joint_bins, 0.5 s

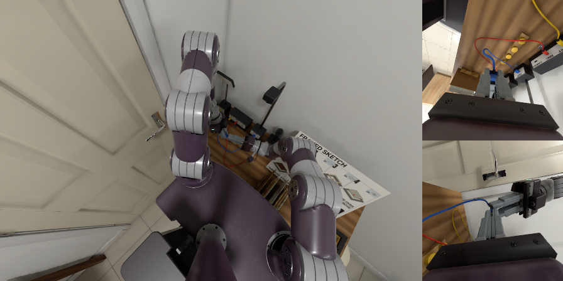R joints -30 81 22 63 -80 -87 104, 338 225 202, -34 94 0, 0 0 100, 3. L joints 34 24 42 110 -114 -27 11, 327 258 211, 14 -40 -91, 94 34 0, 16. Torso joints 857. Base. Camera -11 45 932, 33 30 -90, 67 -74 0

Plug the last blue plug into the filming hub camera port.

129 129 128 127 128 126 129 66 128 128 128 128 128 128 128 0 128 128 128 128
